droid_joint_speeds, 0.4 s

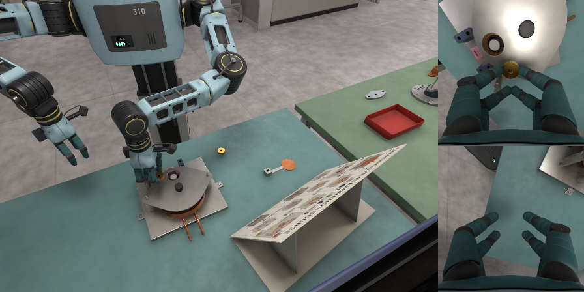R joints 109 51 -119 116 94 -72 19, 424 -195 1029, 0 0 -100, 74 67 0, 38, tips 18 -27 131, 19 27 131, -19 28 131, -19 -27 131. L joints 67 15 -76 79 -113 94 56, 495 27 976, -2 0 -100, 100 -9 -2, 22, tips 18 18 130, 19 -20 131, -19 -6 126, -19 7 126. Torso joints 805. Base. Camera 955 197 1555, -69 5 -72, 11 99 -3

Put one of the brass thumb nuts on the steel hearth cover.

[0.00, 0.00, 0.00, 0.00, 0.00, 0.00, 0.01, 0.65, 0.000, 0.000, 0.000, 0.000, 0.000, 0.000, 0.000, 0.000, 0.000, 0.000, 0.000, 0.000, 0.10, -0.43, -0.04, -0.76, 0.00, -0.15, -0.40, 0.93, 0.000, 0.000, 0.000, 0.000, 0.000, 0.000, 0.000, 0.000, 0.000, 0.000, 0.000, 0.000, 0.000, 0.000, 0.000, 0.000]
